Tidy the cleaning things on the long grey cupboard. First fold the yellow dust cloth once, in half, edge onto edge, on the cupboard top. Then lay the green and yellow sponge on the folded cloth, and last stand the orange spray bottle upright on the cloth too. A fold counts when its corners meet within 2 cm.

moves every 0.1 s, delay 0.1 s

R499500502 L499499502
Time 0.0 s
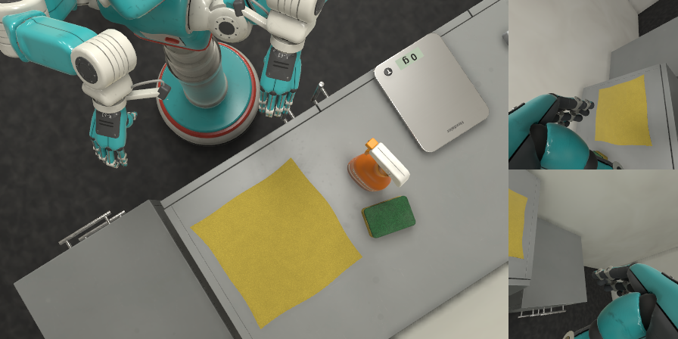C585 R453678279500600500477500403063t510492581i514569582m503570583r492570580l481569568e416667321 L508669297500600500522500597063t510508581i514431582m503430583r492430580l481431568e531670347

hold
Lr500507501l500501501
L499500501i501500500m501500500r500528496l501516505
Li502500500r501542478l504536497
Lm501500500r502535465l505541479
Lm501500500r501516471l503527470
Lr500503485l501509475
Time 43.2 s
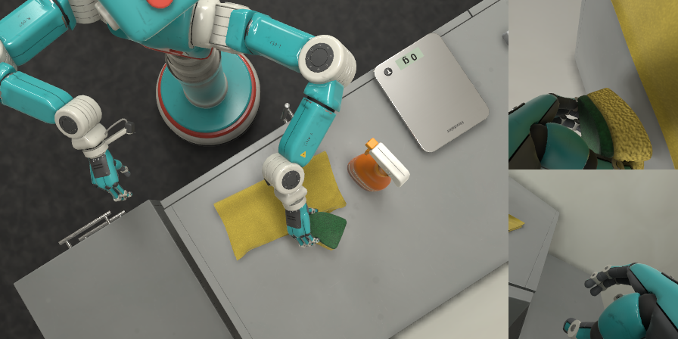C585 R439727264529592473508470405032t510510582i516552582m504552583r493527543l486526539e381705318 L528735242563575480531500595046t511502583i513447583m503446583r492448581l482449572e533697315

L471499509500518501500t499496500i500503499
L472499509500518501500t499493500i500504499
L472499509500519500500t499490501i500505499m500502499
L472499509500519500500t498491501r500504499
L471500509500518500500t498493501
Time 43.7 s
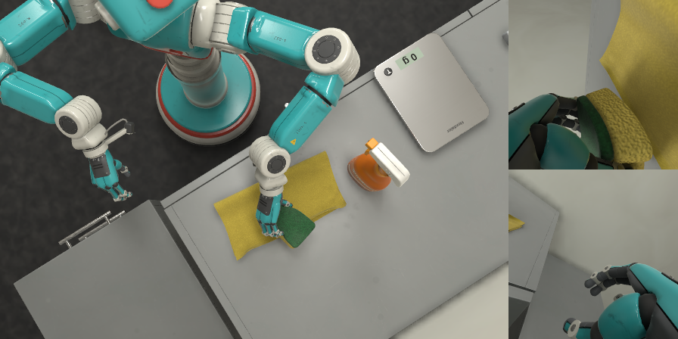C585 R439727264529592473508470405032t510510582i516552582m504552583r493527543l486526539e381705318 L512735246552575460561500579047t512503582i513446583m503446583r492448581l482450572e536698318

L472501509500518500500t498495501i500504500m500501500
L474505509500517500500t498496500i500503500
L483516506500511500500t498497500
L492525504500505500500
L498525502t499496501i500503500l500501500
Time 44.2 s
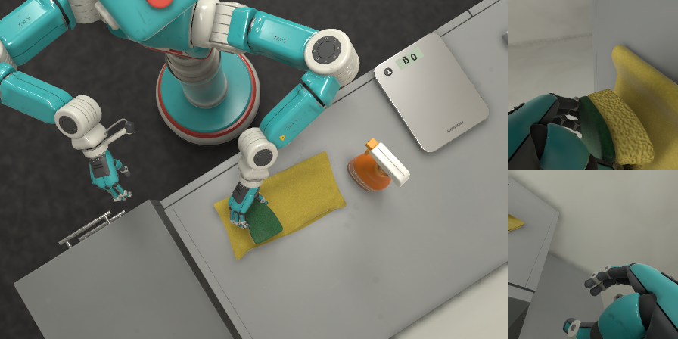C585 R439727264529592473508470405032t510510582i516552582m504552583r493527543l486526539e381705318 L499738249538575446582500558049t511505582i513446583m502446583r491449581l482450572e535699317

L500518502
L500509502t499496501
hold
Li500502500
hold
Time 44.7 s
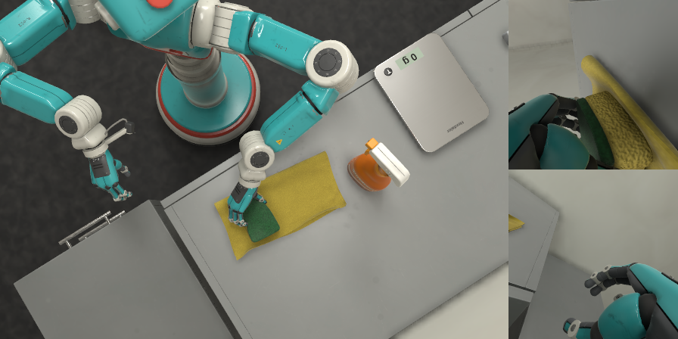C585 R439727264529592473508470405032t510510582i516552582m504552583r493527543l486526539e381705318 L498746250537575446582500557051t511507581i513446583m502446583r491449581l482451572e536703315

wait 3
L501500501
hold
hold
Lt499495501
hold
L500499501t499496501i501500500m500498500r500501500l500497500
Lt499502499i501490499m500488499r500489500l500488498
Lt498508497i500479495m500481497r500478497l499479494
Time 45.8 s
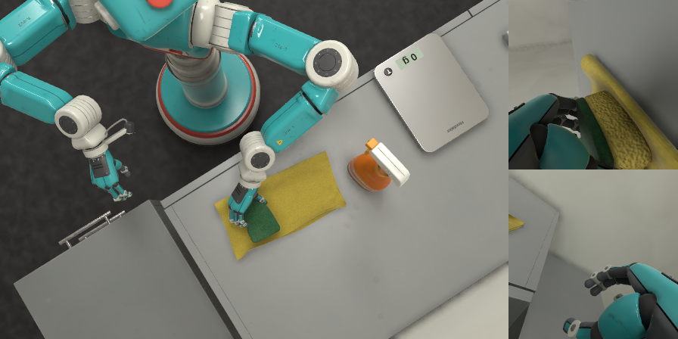C585 R439727264529592473508470405032t510510582i516552582m504552583r493527543l486526539e381705318 L499746249537575446582500557052t511507581i513445583m502445583r491448581l482451572e536703315

L500499502t498510495i500478493m500479495r501477494l499479492
Lt499509495i500483493m500485495r501481493l500483491
Li500493496r501490495
Lt501501499i500498499r500496498l500495496
Ll500498498
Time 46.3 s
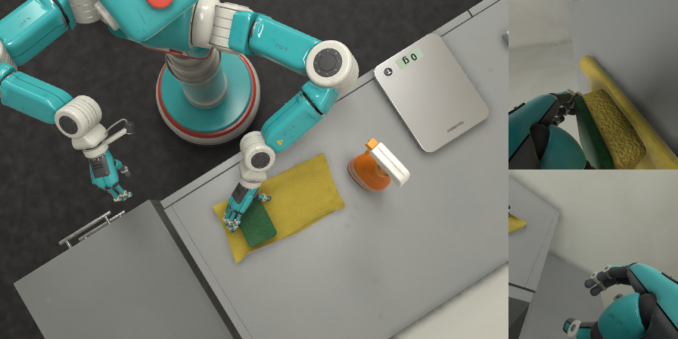C585 R439727264529592473508470405032t510510582i516552582m504552583r493527543l486526539e381705318 L499746249537575446582500557063t509518576i514420576m502421577r492420574l481424562e536703315

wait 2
L505488503t500498502i500506504m500506504r500505504l500505504
L510476505t500488506i500511507m500512506r500512506l500510507e504496511
L515464507499499500500i500512506m500512505r500512506
L519456509499498499500i500508503m500505502r500511503l500506504
L521452510499498499500t500494502m500504501r500503501
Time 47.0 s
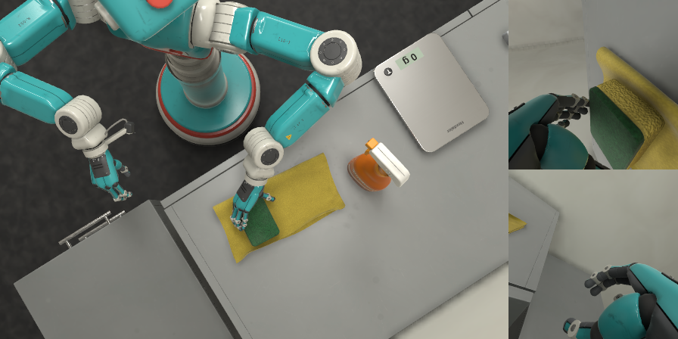C585 R439727264529592473508470405032t510510582i516552582m504552583r493527543l486526539e381705318 L502738250538575446582500557063t509510580i514429581m502430582r492429579l482433569e538702320

L522451509499498499500i500503500m500503500r500503500
L522450509
L521450509499498499500t500498500m500502500
L521451510t501492501i500505501m500502500
L521452510499498499500t500499500i500500501m500501500
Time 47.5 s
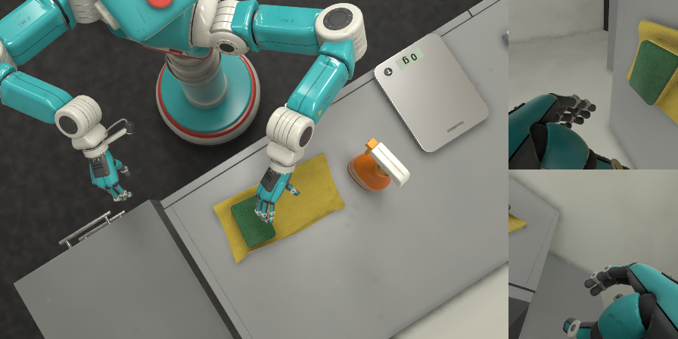C585 R439727264529592473508470405032t510510582i516552582m504552583r493527543l486526539e381705318 L514712254541574446580500560059t509504582i514435582m502434583r492435580l482435570e539698328

L522452510i500499500
L524453510499498499500
L530459512499498499500
L537467514499498499500
L544480516499498499500
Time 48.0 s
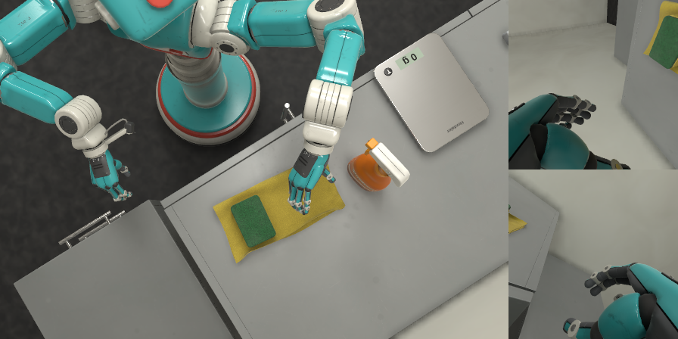C585 R439727264529592473508470405032t510510582i516552582m504552583r493527543l486526539e381705318 L528687259543573446578500562057t510502582i514435583m502436583r492435580l481435570e535690330

L548491518498498499500
L549500518499498499500
L545505517499498499500
L535505515
L525503511500499499500
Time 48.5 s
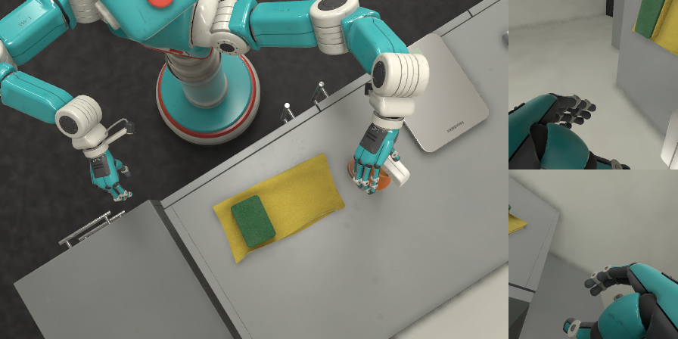C585 R439727264529592473508470405032t510510582i516552582m504552583r493527543l486526539e381705318 L550683266545571446577500564057t510502582i514435583m502436583r492435580l481435570e537692331

L513501506500499499500
L503500503
hold
hold
hold
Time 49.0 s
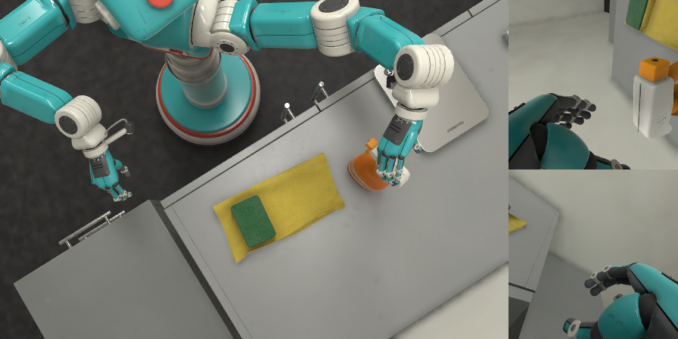C585 R439727264529592473508470405032t510510582i516552582m504552583r493527543l486526539e381705318 L560684270546571446576500565057t510502582i514435583m502436583r492435580l481435570e537693330

hold
hold
L498499501
hold
L498500502
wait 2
L500511502500499500500
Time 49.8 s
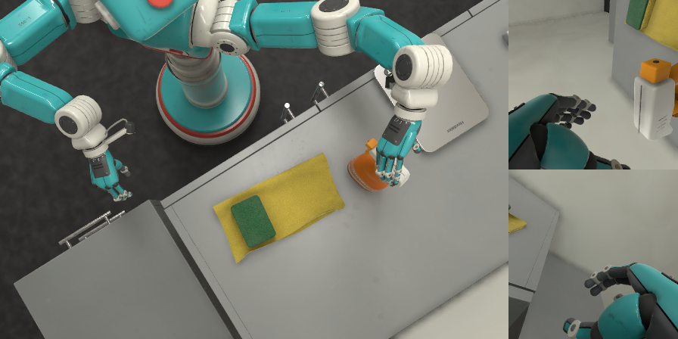C585 R439727264529592473508470405032t510510582i516552582m504552583r493527543l486526539e381705318 L559684270546571446576500565057t510502582i514435583m502436583r492435580l481435570e537693330

L500524502500498500500
L500530502500498501500
L499530502500498501500e513536500
L498525502e509531495
L497517502e505522495
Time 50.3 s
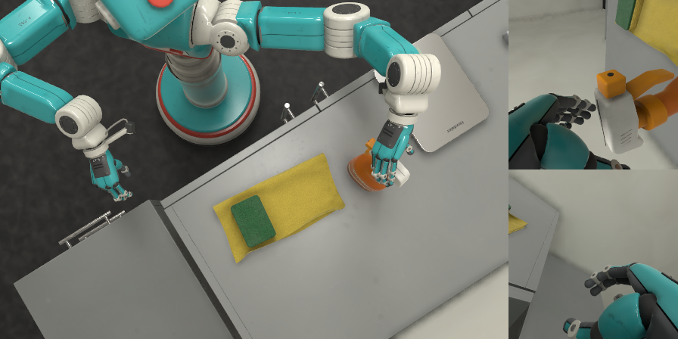C585 R439727264529592473508470405032t510510582i516552582m504552583r493527543l486526539e381705318 L560694270547571448574500567057t510502582i514435583m502436583r492435580l481435570e543706332

L498509502e502511497
hold
hold
hold
hold
hold
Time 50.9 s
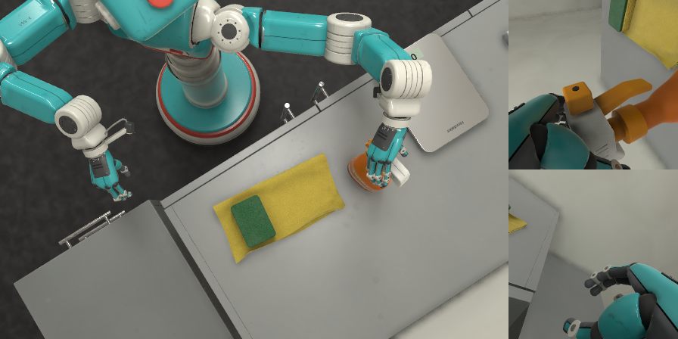C585 R439727264529592473508470405032t510510582i516552582m504552583r493527543l486526539e381705319 L560701270547571448574500568057t510502582i514435583m502436583r492435580l481435570e544712331

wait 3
Lt500497500i500506500m500505500r500505500l500504502
hold
Lt500497500i500506500m500505500r500505500l500504502
Lt500497499i500506500m500505500r500505500l500505501
Li500506500m500505500r500505500l500505501
Lt500497500i500505500m500505500r500505500l500506500
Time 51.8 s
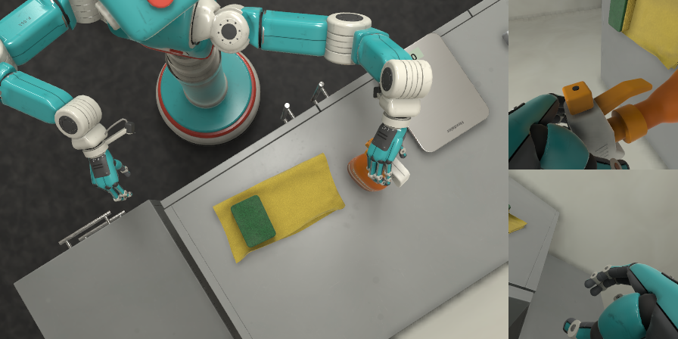C585 R439727264529592473508470405032t510510582i516552582m504552583r493527543l486526539e381705318 L560701270547571448574500568045t510498582i514443583m502442583r492442580l482441572e544712331

Lt500494500i500505500m500505500r500505500l500505500
Lt500494500i500505500m500505500r500505500l500505500
Li500505500m500505500r500505500l500505500
Lt500495500i500505500m500505500r500505500l500505500
Lt500495500i500505500m500505500r500505500l500505500
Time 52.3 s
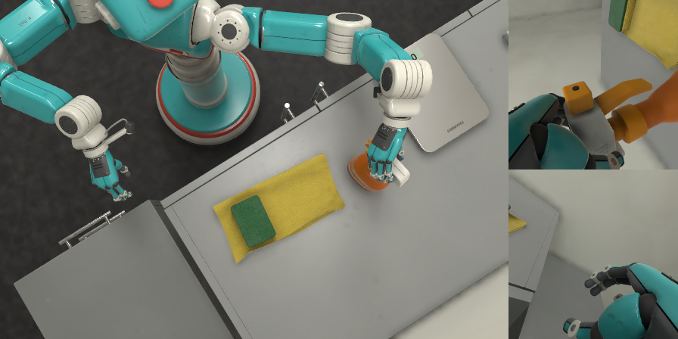C585 R439727264529592473508470405032t510510582i516552582m504552583r493527543l486526539e381705318 L560701270547571448574500568032t510492582i514450583m502449583r492448580l481449572e544712331

Lt500495500i500505500m500505500r500505500l500505500
Lt500496500i500505500m500505500r500505500l500505500
Lt500496500i500499500m500505500r500505500l500505500
Lt500501500m500505500r500505500l500505500
Lt501489498i500506498m500502499r500506500
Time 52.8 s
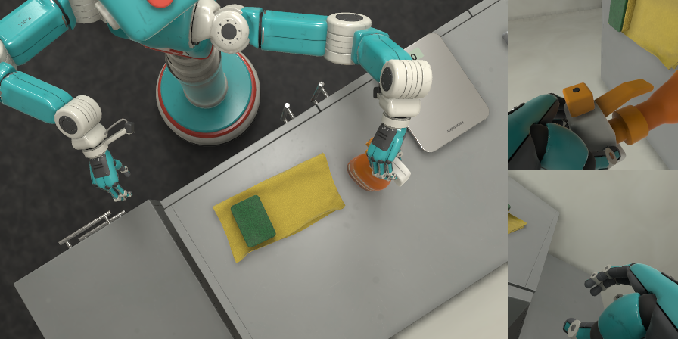C585 R439727264529592473508470405032t510510582i516552582m504552583r493527543l486526539e381705318 L560701270547571448574500568022t510487582i514455583m502456583r492456580l481456572e544712331

Lt503471488i499517494m501507496r500504499
Lt506458474i499524489m501511494r500506498
L500496502t507458470i499524488m501513494r501508497
L500488503i500526487m500514494l501501500
L498482502i499527486m500515493r501509497l501502500
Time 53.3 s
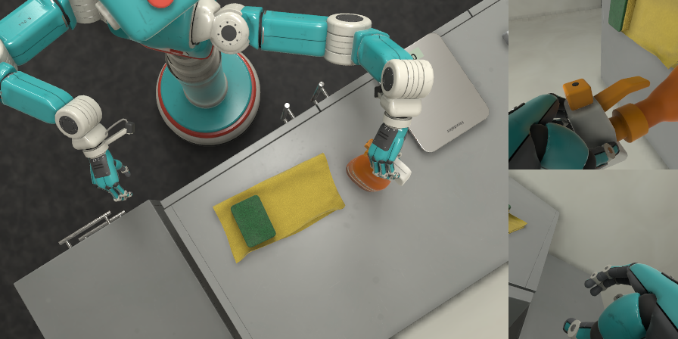C585 R439727263529592473508470405032t510510582i516552582m504552583r493527543l486526539e381705318 L560700270547571448574500568018t512484581i514456583m504456583r492457581l481460572e544712331

L493477501499497499500t503461472i499528485
L489475500499494499500l500501500
L482481497500489500500
L477491494500485500500
L474497493499483500500
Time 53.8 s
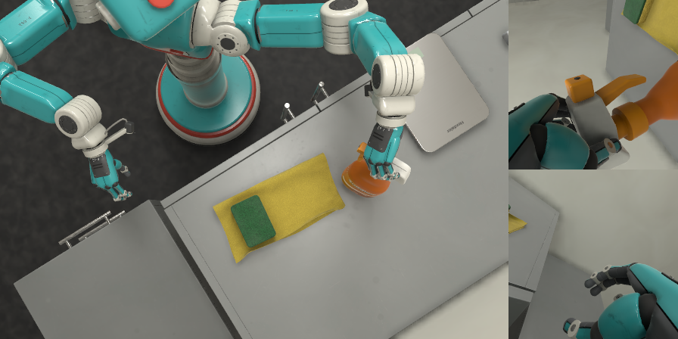C585 R439727264529592473508469405032t510510582i516552582m504552583r493527543l486526539e381705319 L555690268554571455565499576017t515484581i513456583m505457583r492459580l482462572e541700333

L474499492499482500500
L474499492499481500500t500460471i499528485
L474499492500481500500
L474499493500481500500
L474498493499481501500
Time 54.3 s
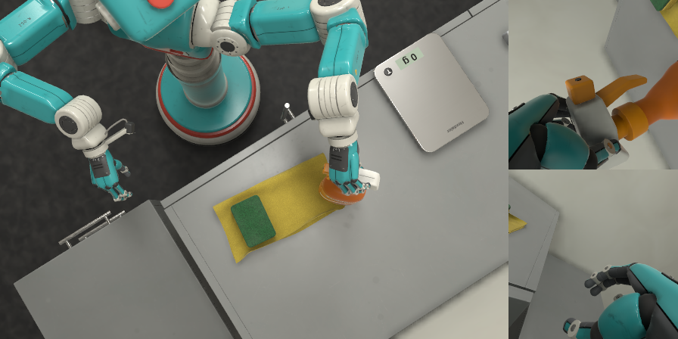C585 R439727264529592473508470405032t510510582i516552582m504552583r493527543l486526539e381705319 L542690264566571475536499593017t513484582i514456583m505457583r492459581l482462572e537692334

L474498492499481501500
L475498491499481500500
L476499492499483500500e477485478
L478500494500485500500t502460471i498526485r501509496e481492477
L486507497500490500500e491499482
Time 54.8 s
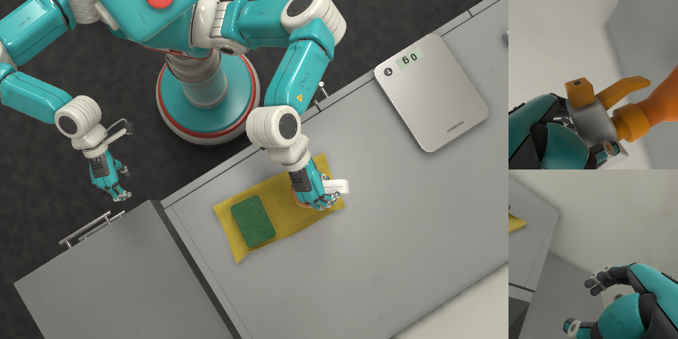C585 R439727264529592473508470405032t510510582i516552582m504552583r493527543l486526539e381705319 L530690259571571496506500600018t512484582i514456583m505457583r492458581l482462572e525680327

L493514499500495500500e501506488
L497511501
L499503502
Li498525487
hold
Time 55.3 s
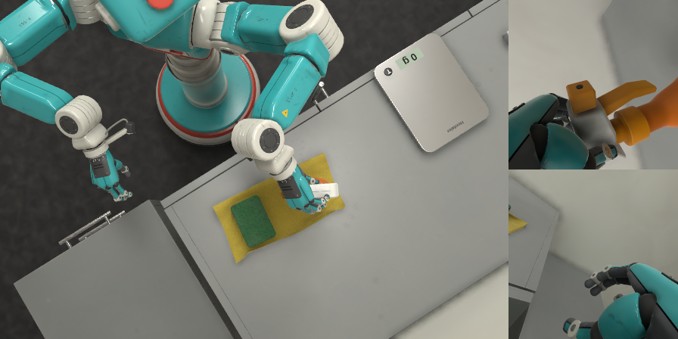C585 R439727264529592473508470405032t510510582i516552582m504552583r493527543l486526539e381705319 L527695258571571503496500600018t509485581i515457583m505457583r492457581l482462572e524681322

L498499502
L498503500498500500500
L498509499497500501500
L498510500t507459471i498525486
L498508501499500500500
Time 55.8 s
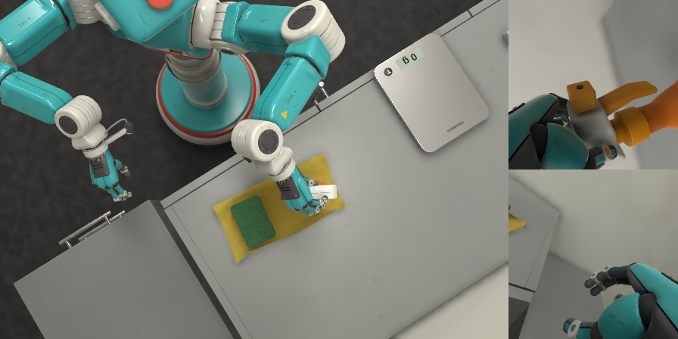C585 R439727264529592473508470405032t510510582i516552582m504552583r493527543l486526539e381705319 L526698257570571501496502600018t508485581i514457583m505457583r492456581l482462572e525682322

L498504502
hold
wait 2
L500500502t504464480i498521490m498513494r500507497
Lt500484495i499508497m499505498r500503499
Lt500501500i500499500m500499500r500499500l500499500
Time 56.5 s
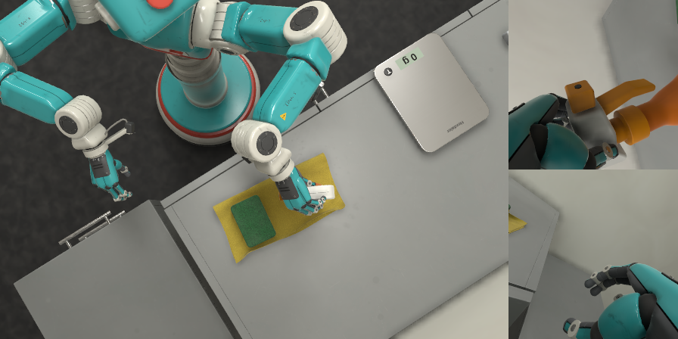C585 R439727264529592473508470405032t510510582i516552582m504552583r493527543l486526539e381705319 L526700257570571501496503600018t510485581i515457583m505457583r492457581l482462572e526683322

Lt500503500i500497500m501497500r500497500l500497500
L499499501t500504499i500495500m501495500r500495500l500494500
Lt500513499i500485499m501485499r500486500l500484501
Lt500518500i500480500m499481500r500480500l500477498
Lt500513501m498484500l500483498
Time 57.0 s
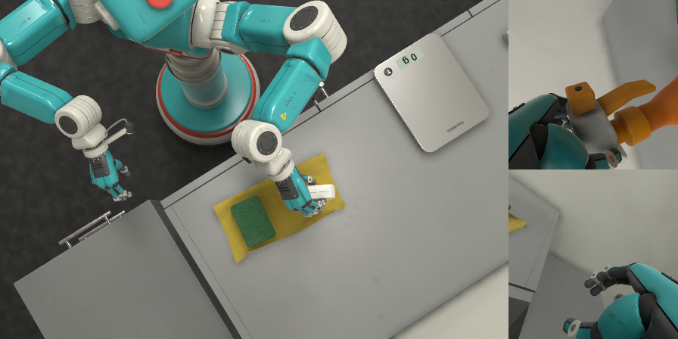C585 R439727264529592473508470405032t510510582i516552582m504552583r493527543l486526539e381705318 L526700257570571501496503600030t510491581i515451583m506451583r492451581l481455573e526683322

Li499492500r500491499l501490497
Ll500496498
L499498502t500499500m499500500
L499488503l500498499
L499477504e493495497
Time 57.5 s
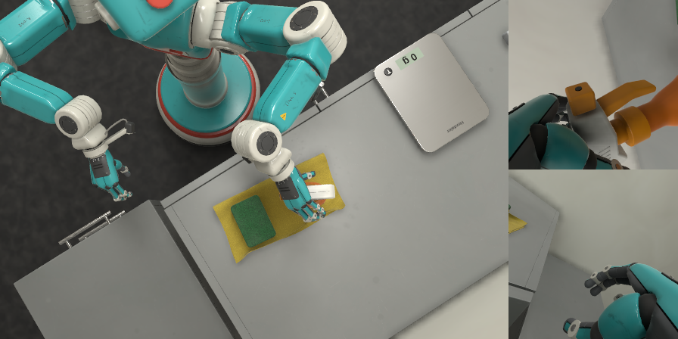C585 R439727264529592473508470405032t510510582i516552582m504552583r493527543l486526539e381705318 L526700257570571501496503600059t510504582i514435583m503435583r492434580l482437570e526683322

L498467505e491495495
L497463506e489494493
L493466515e492494498
L489473526
L488480529
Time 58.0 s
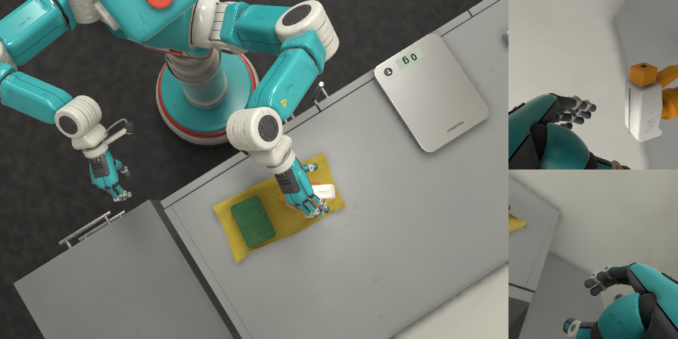C585 R439727263529592473508470405032t510510582i516552582m504552583r493527543l486526539e381705318 L525684261570571501496503600058t510503582i514435583m503435583r492434580l482436570e522680322

L489486525
L493493515
hold
hold
hold
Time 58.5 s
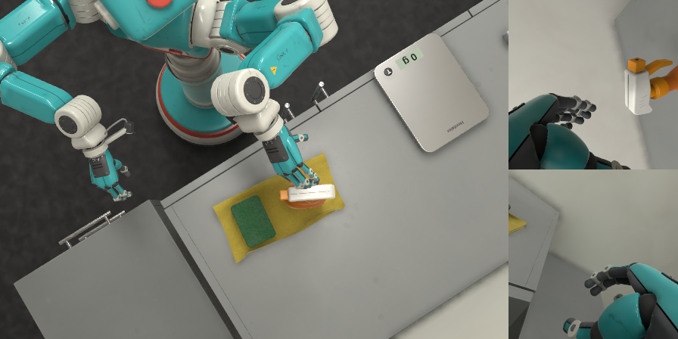C585 R439727264529592473508470405032t510510582i516552582m504552583r493527543l486526539e381705318 L521678270570571501496503600058t510504582i514435583m503435583r492434580l482436570e522678327

hold
hold
hold
hold
hold
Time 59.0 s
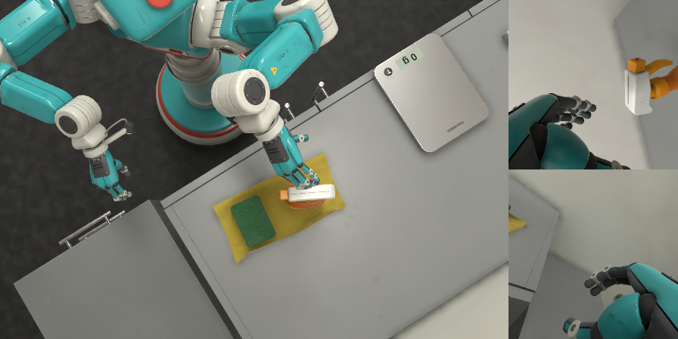C585 R439727264529592473508470405032t510510582i516552582m504552583r493527543l486526539e381705318 L521678270570571501496503600058t510504582i514435583m503435583r492434580l482436570e522678327

L499499502
hold
hold
hold
hold
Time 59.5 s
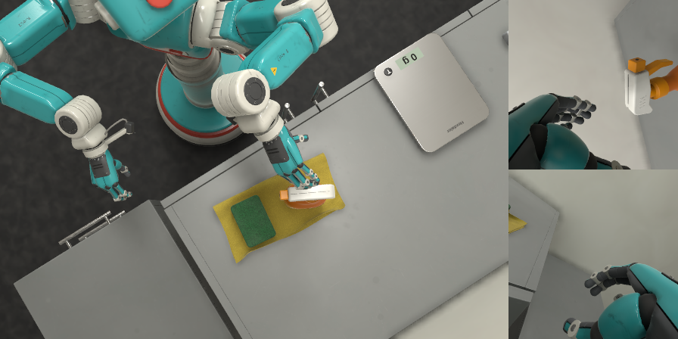C585 R439727264529592473508470405032t510510582i516552582m504552583r493527543l486526539e381705318 L521678270570571501496503600058t510504582i514435583m503435583r492434580l482436570e522678327

done
